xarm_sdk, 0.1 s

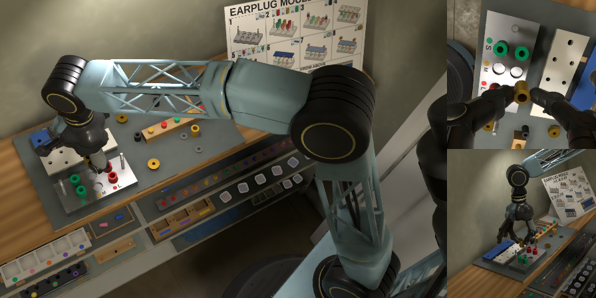R 686 237 109, 3 -1 -100, 99 -11 3, 16, tips 0 -20 175, 30 94 176, 0 19 177, -30 97 176. Camera 187 508 1108, 26 -44 -86, -74 -66 12
arm.set_servo_cartesian([686.2, 237.4, 109.3, 178.5, 0.3, 83.5])
arm.set_gripper_position(90)
arm.move_thumb(0.0, -20.1, 175.3)
arm.move_index(30.3, 94.4, 176.3)
arm.move_middle(0.0, 19.4, 177.4)
arm.move_ring(-30.3, 97.2, 175.7)

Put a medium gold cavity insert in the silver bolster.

arm.set_servo_cartesian([679.8, 243.7, 88.2, 178.4, 0.1, 83.5])
arm.set_gripper_position(9)
arm.move_thumb(0.0, -12.6, 172.5)
arm.move_index(30.3, 94.9, 176.4)
arm.move_middle(0.0, 7.2, 173.3)
arm.move_ring(-30.3, 96.9, 175.9)
